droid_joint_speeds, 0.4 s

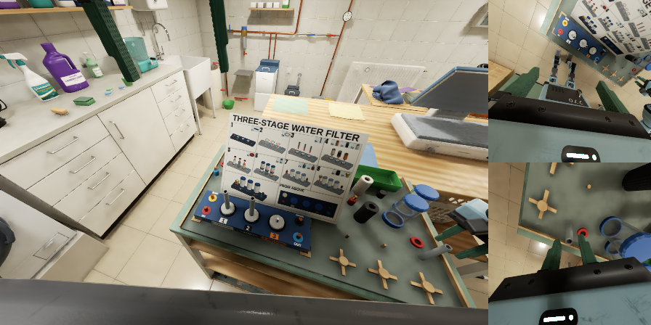R joints 110 98 -99 119 -94 84 -92, 317 -501 966, 0 0 -100, 92 40 0, 33. L joints 138 25 -72 89 125 -115 85, 380 103 1335, -4 -8 -100, 12 -99 7, 110. Torso joints 472. Base. Head 3 45. Camera 151 4 1394, 71 4 -71, 5 -100 0

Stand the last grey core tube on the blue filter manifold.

[-0.16, -0.05, -0.13, -0.03, -0.12, -0.26, 0.03, 0.92, 0.00, 0.00, 0.00, 0.00, 0.00, 0.00, 0.00, 0.00, 0.000, 0.000, 0.000, 0.000, 0.00, 0.00]
